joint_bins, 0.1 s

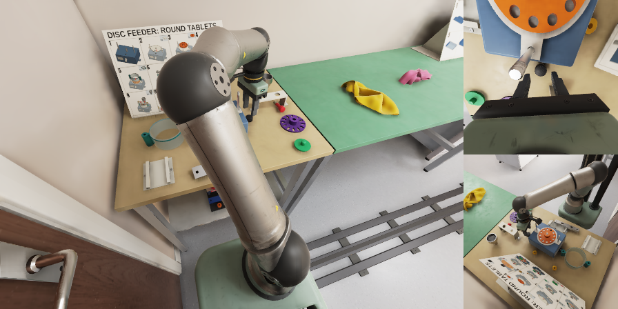R joints 140 -34 107 97 33 75 -144, 518 -99 57, 0 0 -100, 97 25 0, 43. Torso joints 331. Base. Camera 4 128 486, 59 -18 -79, -29 -96 0

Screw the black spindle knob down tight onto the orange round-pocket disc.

129 126 130 132 130 124 126 101 128 128 128 128
